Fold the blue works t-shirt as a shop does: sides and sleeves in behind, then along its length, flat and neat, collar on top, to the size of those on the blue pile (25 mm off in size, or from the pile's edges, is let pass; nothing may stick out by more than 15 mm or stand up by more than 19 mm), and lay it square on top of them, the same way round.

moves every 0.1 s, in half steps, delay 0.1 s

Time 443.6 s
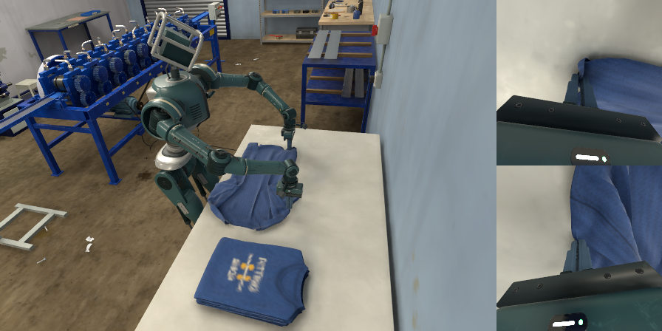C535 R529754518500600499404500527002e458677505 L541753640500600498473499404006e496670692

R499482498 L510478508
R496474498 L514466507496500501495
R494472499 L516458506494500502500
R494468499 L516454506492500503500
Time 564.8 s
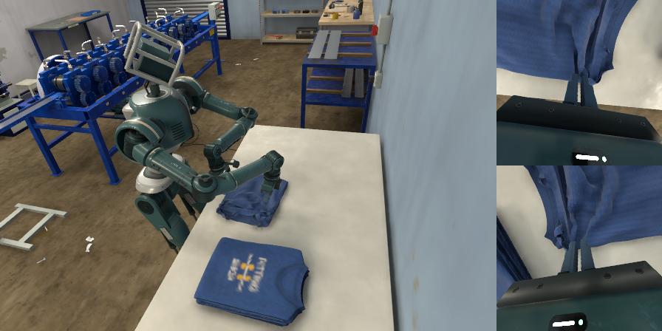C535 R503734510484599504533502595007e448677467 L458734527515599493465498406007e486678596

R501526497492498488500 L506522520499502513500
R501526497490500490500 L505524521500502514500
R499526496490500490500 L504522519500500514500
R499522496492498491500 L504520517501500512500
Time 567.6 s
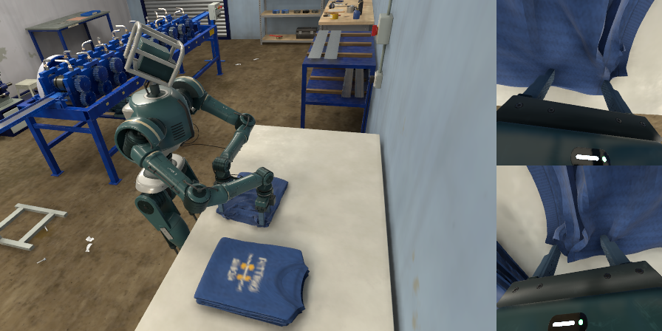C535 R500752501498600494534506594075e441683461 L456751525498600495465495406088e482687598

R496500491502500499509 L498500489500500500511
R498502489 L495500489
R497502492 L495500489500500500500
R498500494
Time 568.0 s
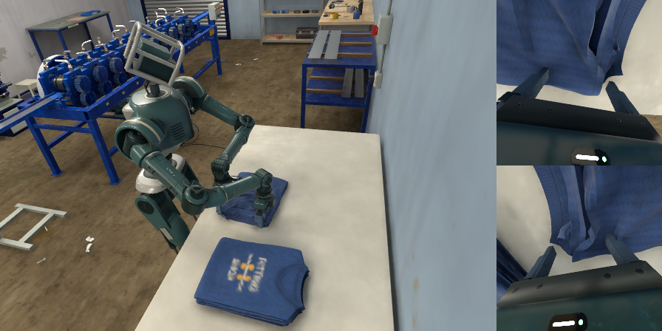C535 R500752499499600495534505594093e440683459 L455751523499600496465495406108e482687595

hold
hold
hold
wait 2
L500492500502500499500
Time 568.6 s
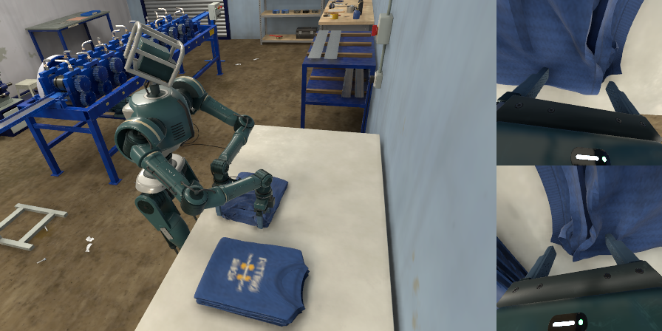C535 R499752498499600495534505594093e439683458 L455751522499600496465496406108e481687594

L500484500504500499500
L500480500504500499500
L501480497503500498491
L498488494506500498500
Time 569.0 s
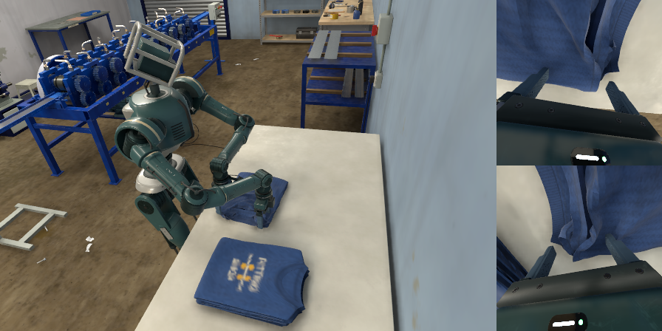C535 R499752498499600495534505594093e439683458 L455747522500600499465498406108e482685593

L495498489508500497478
L493504483511500495500
L492504481514500495486
L493502483512500497500
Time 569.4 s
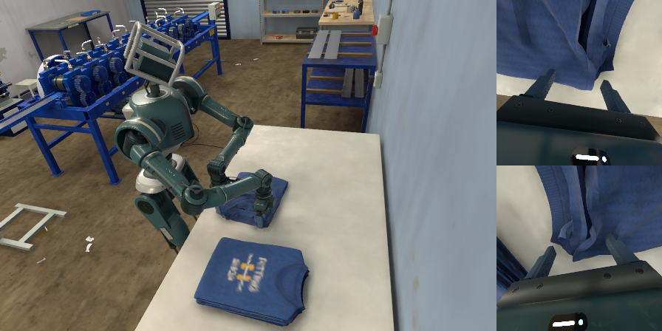C535 R499752498499600495534505594093e439683458 L454747520502600506465506407081e480684587

L495502486509500496500
R500502500503500501500 L497504492
R500504500506500498500 L498508497
R500504500508500497500 L500514500
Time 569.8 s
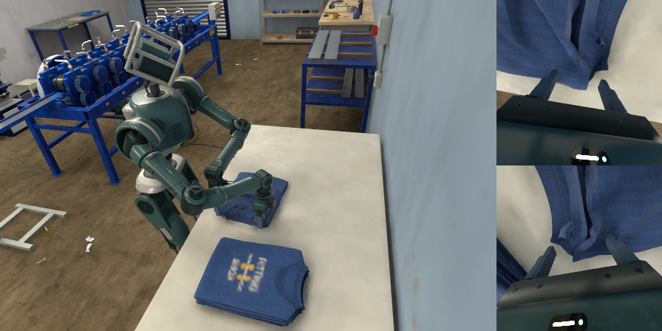C535 R499752498499600496534504594093e439683458 L453747517504599512465512407076e477684580

R498504501509500496500 L500516500
R500504500509500496500 L500514500
R502504499509500496500 L500514500
R500504500508500497500 L500512500
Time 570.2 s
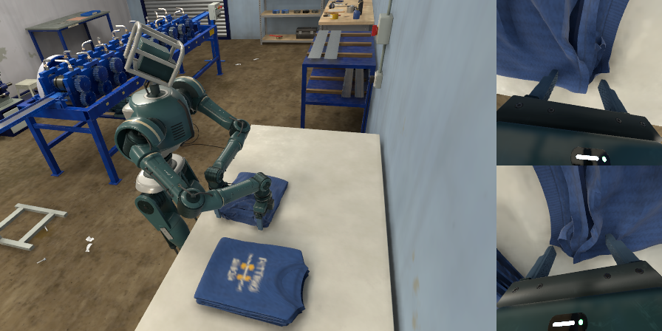C535 R499753498502600503534496594093e437684456 L453751517504599511465512407076e476685580

R498504501508500497500 L499510498
L499506498
L500502500
hold
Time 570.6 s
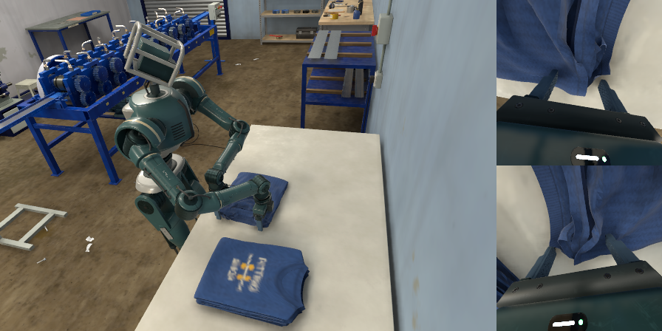C535 R499753498503600508534491594093e435685455 L453752517504599511465512407076e476686580

hold
R502502499 L500502500502500499500
R500506500503500501500 L500506500503500498500
hold
hold
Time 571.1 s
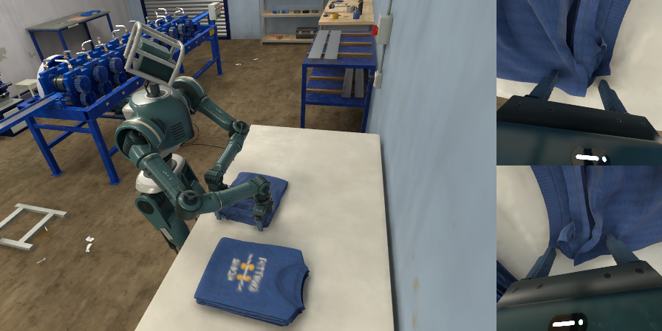C535 R499754498503600509534490594093e434685455 L453753517505599513465514407076e475686579

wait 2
R500502500 L500502500
R500504500502500499500 L500504500503500501500
R500504500
L500506500
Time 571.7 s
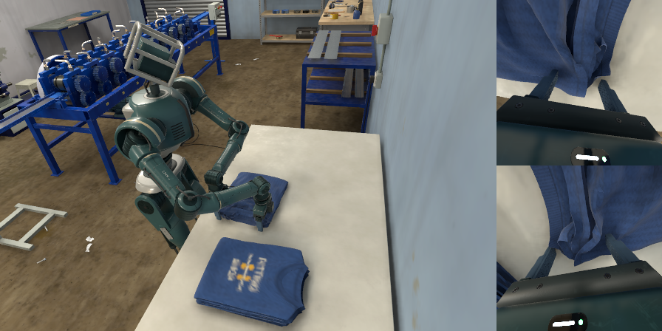C535 R499754498504599510534490593093e434685454 L453753517505599514465515407076e475686579

R500506500
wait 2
R501504502500500500496 L501506502500500500496
R502504503500500500491 L502504503500500500493
R502504506 L503504508
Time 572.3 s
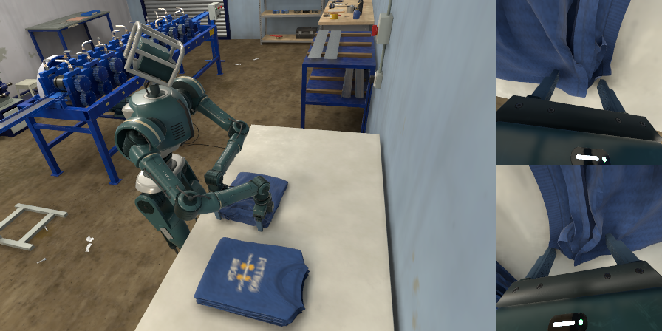C535 R499754498504600509534490594089e434685455 L453753517505599513465514407069e475686579

R503504508503498501490 L503504508502500499495
R503504508 L503504508503500498500
R502504506502500499497 L503504505503500498493
R502504506 L505504507
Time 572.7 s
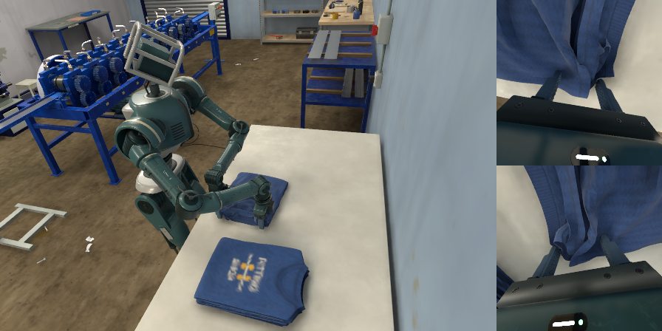C535 R500754500504599510533489594074e435686455 L453753518506599514465515407060e475686580

R502504506502500499493 L503504508503500501497
R503504508503500501500 L503504508
R502504506503500501495 L505504507504500499495
R503504508 L505504507
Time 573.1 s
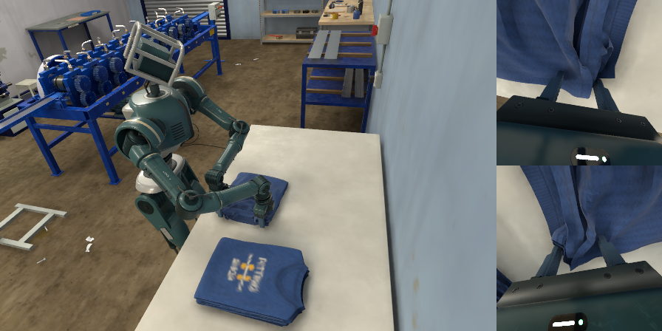C535 R500754501504599511534488593064e435686456 L454753519505599515465516408052e476686580

R502504506502500499494 L505504507502500499496
R503504508503500498500 L505504507502500499500
R502504506502500499494 L503504505503500498495
R503504508503500501500 L503504505
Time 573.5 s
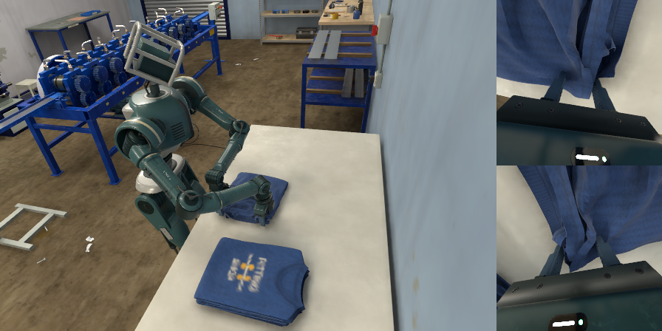C535 R501754502505599513534486593054e435686456 L454753520506598516465518408044e476686580

R502504506503500501495 L503504508504500499495
R503504508503500498500
R502504506503500498494 L503504505503500498496
R502504506504500499500 L505504507505500497500
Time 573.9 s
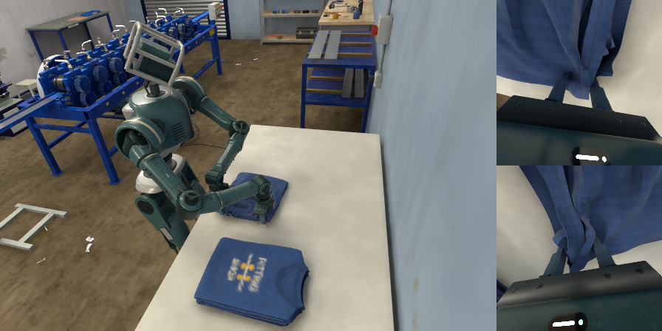C535 R501754503506599515534484593044e435687456 L454753521507598519465520408037e476685579

R502504506504500499494 L505504507506500498494
R502504506 L503504508506498498500
R502504503504500499494 L502504506504500499496
R502504506506500498500 L502504506504500499500
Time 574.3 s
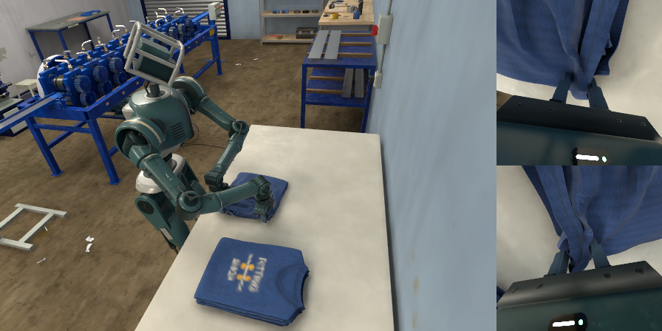C535 R501754505507598518533481592034e435687456 L455753522508597522466524409029e475685578

R502504503506500498493 L502504506502500499494
R502504506506500498500 L503502508
R503506505503500498495 L505502507500500500495
R503504505502500499500 L503502505
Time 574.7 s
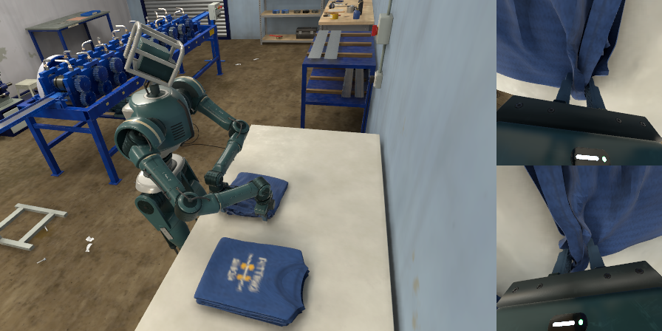C535 R502754506508597523533476591025e434688456 L455753523509597523466524409021e475685579

R501504504502500499492 L502502506500500500495
R502504506
R502504503498502501492 L503504505503500501494
R502504503 L503502505
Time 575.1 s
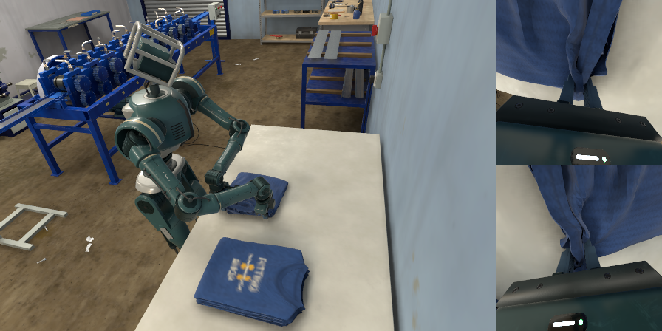C535 R502754507509597524532475591016e434688456 L455753523509597523466524409014e476685579

R502506503 L502502506
R501504504500500500500 L501504504500498500493
L501504502500500500493
R500506500500500500507 L501504502500500500503
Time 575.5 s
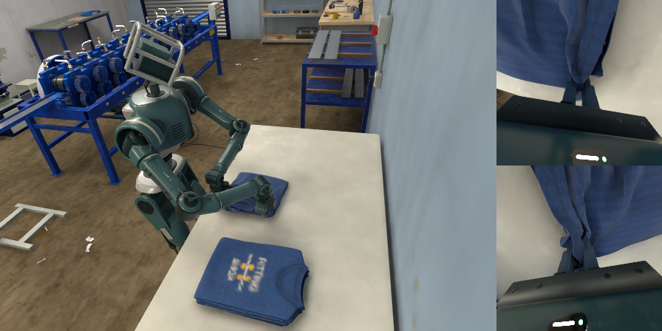C535 R503753508509597523533475591015e434688456 L456753524509597524466525409011e476685580

hold
L500504500
L500504500498500501497
hold
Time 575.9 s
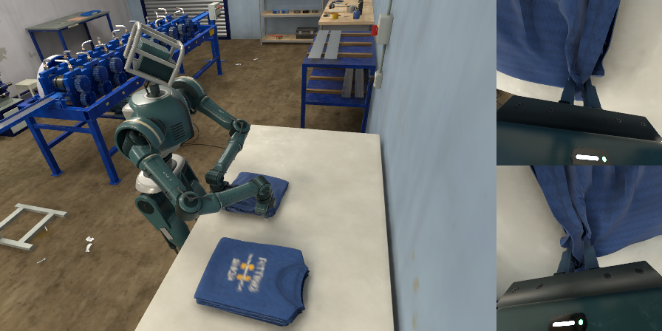C535 R503753508509597524533475591016e434688456 L456753524509597523466525409015e476685580

hold
R500500500 L500500500
hold
hold
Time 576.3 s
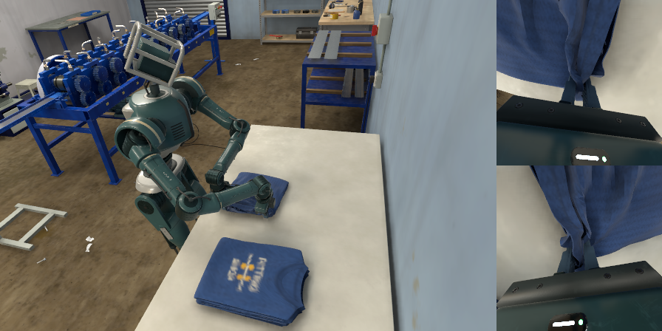C535 R503753508509597523533475591016e434688456 L456753524509597523466525409013e477685580

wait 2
R500504500500500500490 L500502500500500500493
L500502500500500500493
R500504500500500500493 L500502500500500500495
R501504497500500500494 L500502500500500500495
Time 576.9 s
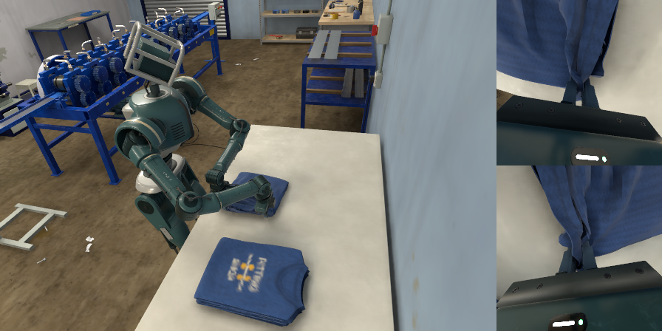C535 R503753508509597524533475591012e434688456 L456752524509597523466525409010e477685580

R501504497500500500494 L500502500500500500495
R500506500498500501494
R500506500
hold
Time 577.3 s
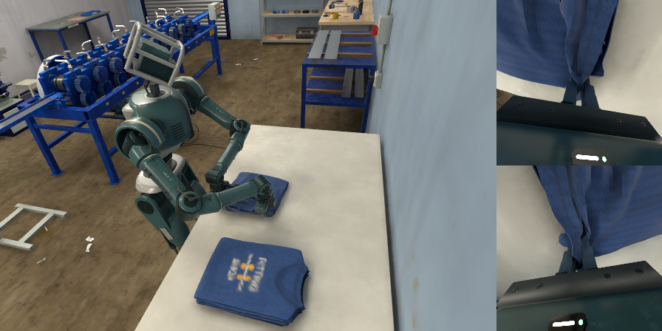C535 R503753508509597524533475591012e434688456 L456752524509597523467525409009e477685580

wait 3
R500494500 L500494500498498501500
R501482502 L501484502
R501472502498498501500 L502474503499498503500
R502464503 L502466503
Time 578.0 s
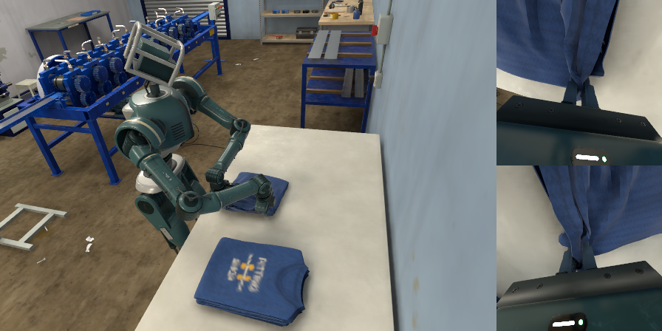C535 R503751508508597523533475591012e434687456 L456751524509597523467524409009e477684581

R503460505497500499500 L502460503498500501500
R503458505 L502460506
R503458505497500502500 L502458506498500501500
R502460503 L501460504498500501500
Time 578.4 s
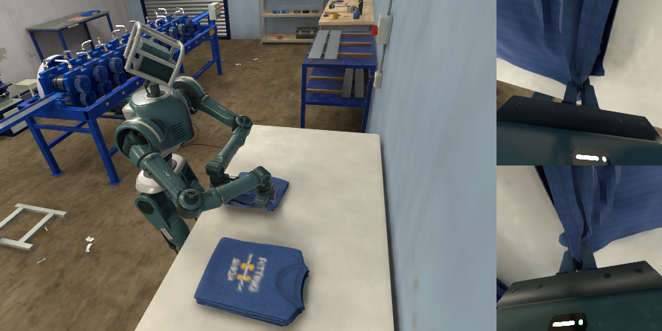C535 R503743509508597522532477592011e436684455 L456742525508597521467523408009e480681582

R502460506498500501500 L502462503
R501464504 L503464505498500501500e512474504
R502468503498500501500 L501468504e514468503
R502476503 L499476503e511472502
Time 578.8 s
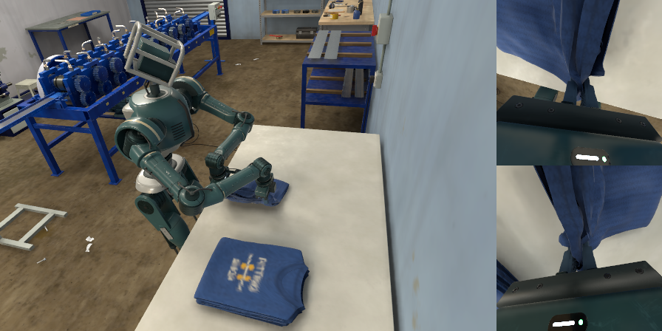C535 R504734510507598520533478592011e438680455 L457734526507598520467521408009e483676584

R501486502 L501486502e504486499
Le503492501
R500500500 L500500500
hold
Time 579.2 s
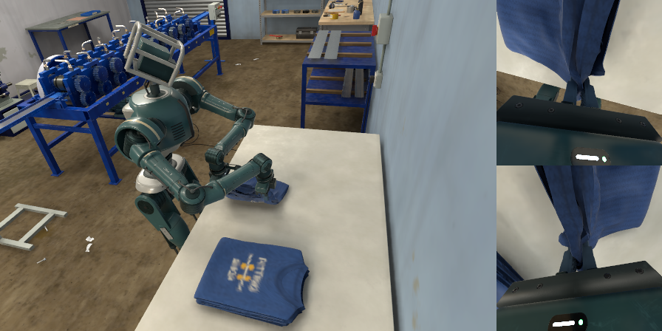C535 R504731510507598520533479592011e439679455 L457730527507598520467521408009e484672584

hold
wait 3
R501488504497500499500 L501488504498500501500
R500476507 L500476507496500501500
R501470509496500501500 L501470509496500501500
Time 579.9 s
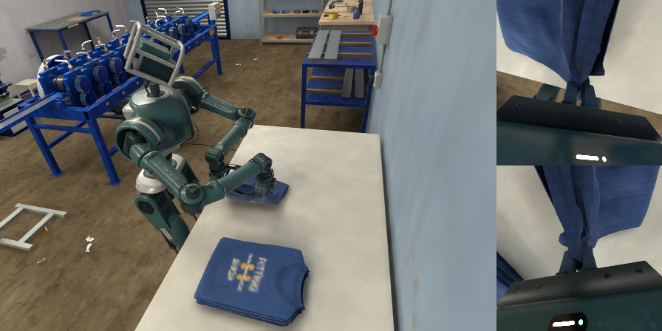C535 R504730511507598519533480592011e439678455 L457729527507598519467521408009e484671584

R501468509497500502500 L501470512497500502500e511472509
R501468512497500502500 L501468512497500502500e514458510
R501466512497500502500 L501466512497500502500
R502464513494500502500 L501464512497500502500
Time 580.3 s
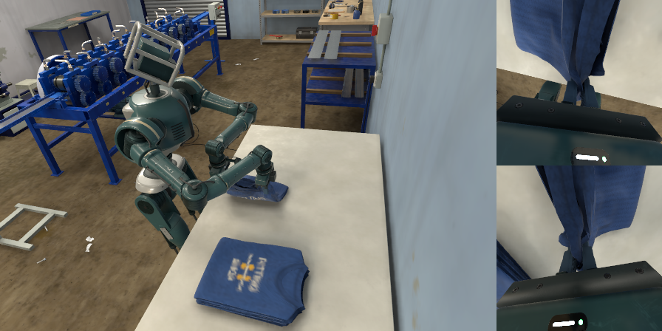C535 R504723513506598517533482593011e442675457 L457723530506598516467517407009e487666587

R501462512 L501464512497500502500
R499462513497500502500 L499462513497500502500
R499462513495500503500 L499460513497500502500
R501460512494500502500 L499460513495500503500e510466518
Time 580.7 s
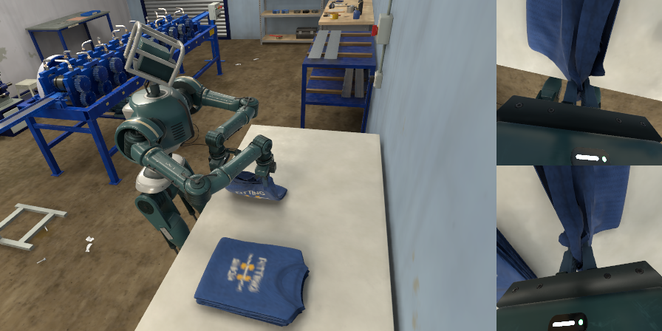C535 R504715516505599514533485593011e445671459 L457715532505599513467514407009e489661591

R501460512496500501500 L501462512494500502500e510452518
R499460513496498501500 L501462512
R499460513495500503500 L498460511497500502500
R498462511495500503500 L498460511495500503500
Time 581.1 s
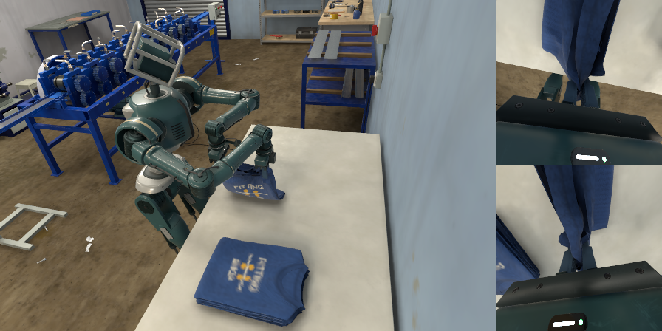C535 R504706518504599510533489594011e449666461 L457706535504599510467511406009e491653595

R500462510496500501500 L499462513
R497462509496502501500e509468506 L498462511497500502500
R496460508497502502500e512452507 L498460511497502502500
R495458503497506502500e506450501 L500460514496506501500e502464521
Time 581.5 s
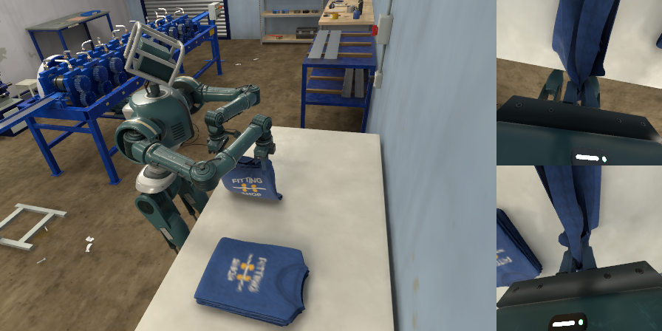C535 R503698521503600506534493594011e452660464 L457697537502600507466507406009e492650599

R496458501497510502500e503452501 L500460517496510501500e502448528
R492460498497512502500e502460499 L499458520497514502500
R489460495497516502500e499460498 L500460522497516502500e498486516
R488462493497518502500e494456495 L503464522497518502500e502488528
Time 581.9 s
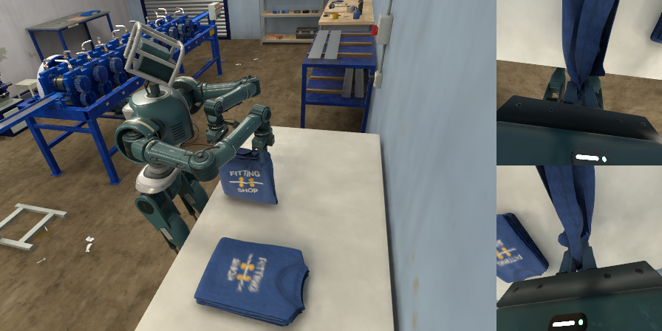C535 R502688521502600504540496592011e453650464 L457688541502600503460504409009e492641604

R488466493497520502500e493454493 L503468522497520502500e500486529
R486472493497520502500e490456492 L503472522498520501500
R483478492497520502500 L503476522498520501500
R483486492497520502500 L502484521498520504500e500488532
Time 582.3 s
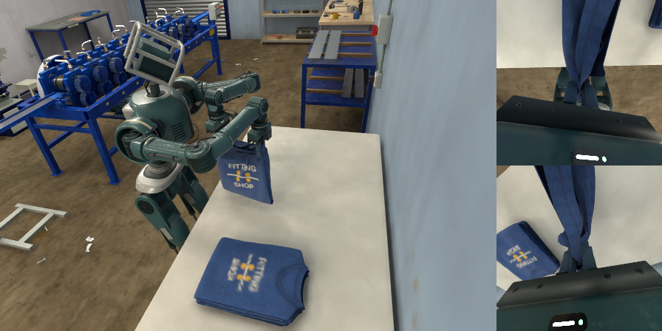C535 R499681520501600501553498585011e451641463 L457681546501600501447501415009e493639610

R483490492497520502500 L501490519498520504500e498480533
R481492494497520502500e493480493 L504492519497520502500e497488531
R479492495495520503500e487468492 L502492521497520502500
R477492494496522505500 L502494521497522502500
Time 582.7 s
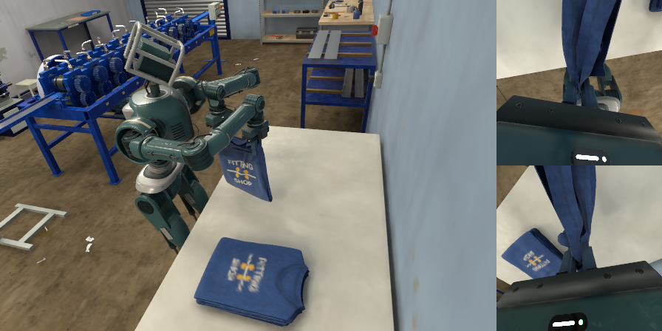C535 R495679518499600499565501576011e449637461 L458678550499600499435498424009e492636617

R477494494498522504500 L502494521497522502500
R474494494498522504500 L502494518498522504500
R472494495498522504500 L502494518498522504500
R471494496497522502500 L504496519498522504500
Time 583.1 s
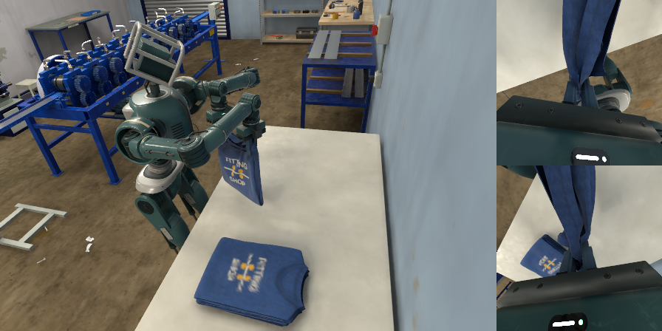C535 R490677517496600497577505564011e447634459 L458677555496600497423495436009e492638622

R471494496498524504500 L504496519498524504500
R469494497498524504500e486480490 L502494518498524504500
R469496497498524504500e484472491 L502494518498524504500
R466496496498524504500e484478491 L504496517499524503500
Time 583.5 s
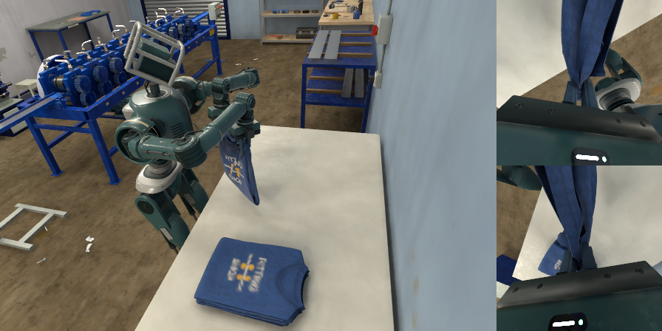C535 R483676516493600496586508550011e444631457 L459676559493600496413492451009e492641627

R466496499499524506500 L505498514499524503500
R466496499499524506500 L505496514498524504500
R466496499498524504500 L505496514498524504500e495494521
R464498500498524504500 L503498512499524503500e495484521
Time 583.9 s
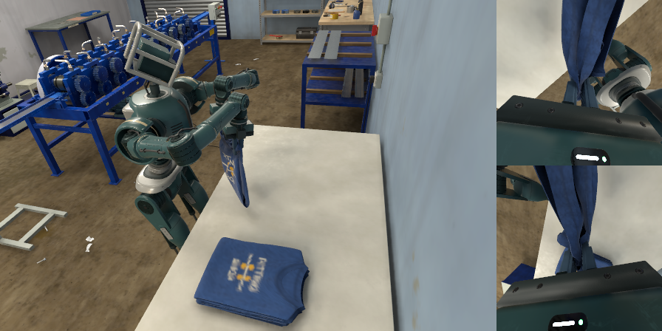C535 R476675515489599497594511533011e441628454 L460675562489599496406489467009e491643631

R462498501499526506500 L505498511499524503500e497494517
R465498502499524506500 L504498509498524504500e498504511
R466498504501524504500 L504498509499524503500
R465498505499524503500 L504498509499524503500
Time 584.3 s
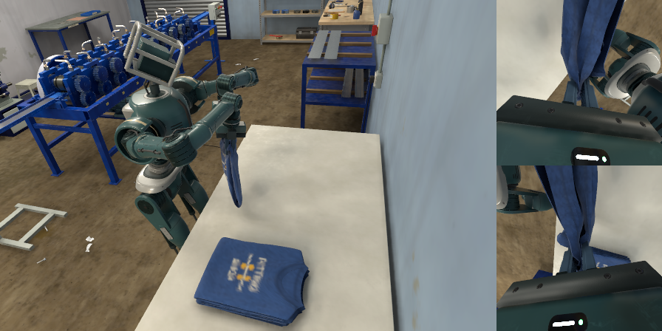C535 R468675516486599498598514515011e439627452 L460675565486599498402486485008e491642634

R465498505499522503500 L503498505501524504500e499496506
R466498504501522504500 L503498505501522504500e496480508
R467498505501522504500e483484492 L505498504499520503500
R468498507501520504500e481472496 L502500503499520503500
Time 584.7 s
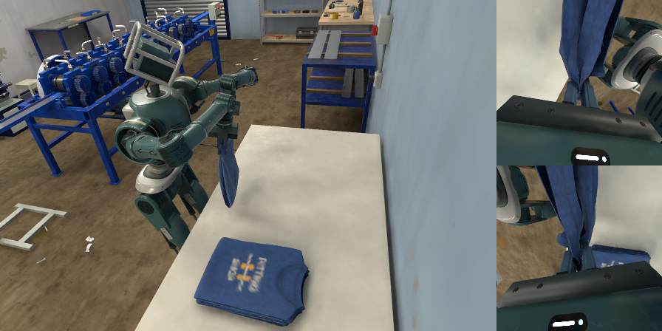C535 R460675517483599501599517498011e435626449 L461674566483598501402483503008e490641635

R470498506501520504500e482478495 L502500503501520502500
R472500505499520503500 L504500502501520502500
R472500505499518503500 L503500501499518503500e499492498
R474500508499516503500e481472501 L503500501499516503500
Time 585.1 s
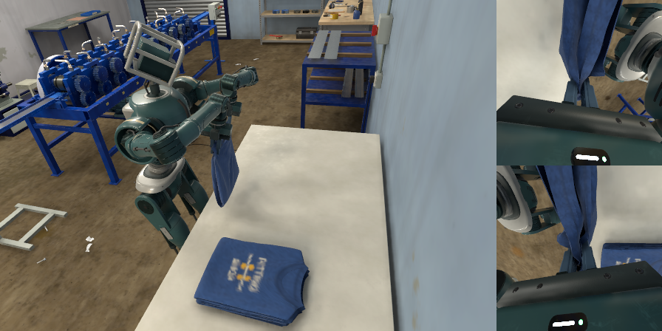C535 R453674518481598503597519483011e432621448 L462674567481598504403481517008e490641635

R478498507501514502500e471452507 L501498502501514502500e499486498
R486498505501510502500e479466505 L500498500501510502500
Re491488501
hold
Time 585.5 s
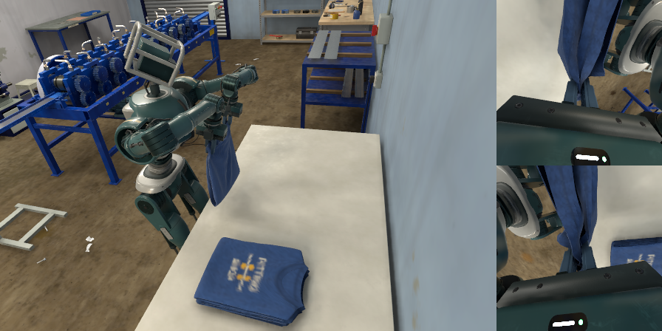C535 R449674519480598506594520473011e427615448 L462674567480598506406479527008e490639634

hold
hold
hold
hold
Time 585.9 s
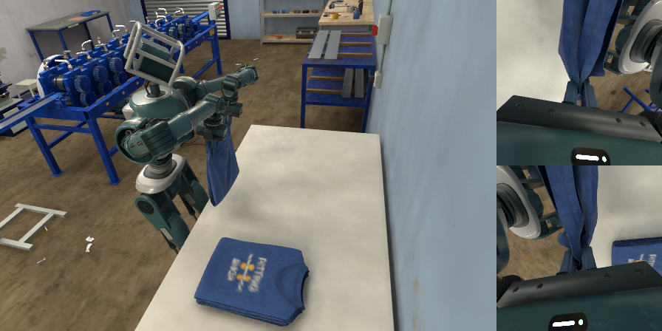C535 R449674519480598506594521473011e427614449 L462674567480598506406479527008e490639634

hold
hold
hold
hold
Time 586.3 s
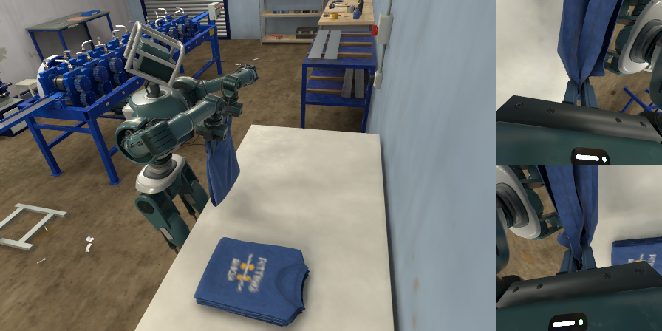C535 R449674519480598506594521473011e427614449 L462674567480598506406479527008e490639634

hold
hold
hold
hold
hold
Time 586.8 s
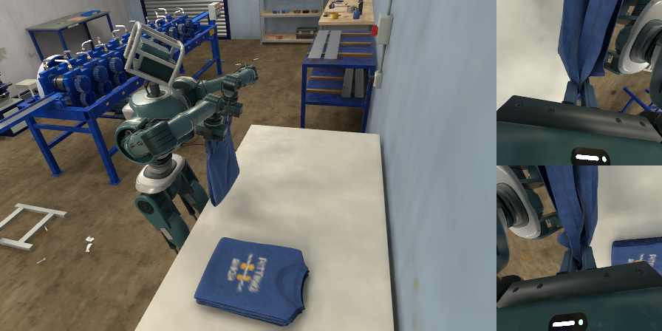C535 R449674519480598506594521473011e427614449 L462674567480598506406479527008e490639634

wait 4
B500498500
B500495500
B501492500
B501489500
L500500500 B501485500
